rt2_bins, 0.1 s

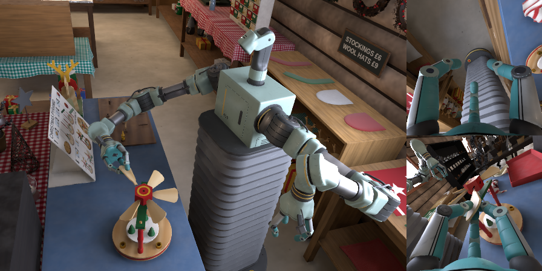R 547 4 238, -15 99 -7, 48 1 -88, 0, tips 0 -10 146, 5 4 146, -6 4 145. L 223 495 309, 1 -1 -100, 99 -11 1, 55, tips 0 36 147, 31 -18 147, -30 -18 147. Base. Camera 798 874 1066, -44 -68 -59, -87 48 10

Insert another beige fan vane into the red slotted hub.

0 128 128 128 128 128 128 244 128 128 128 128 128 128 128 128 128 128 128 128 128 128 128 157 128 128 128 128 128 128 128 128 128 128 128 128
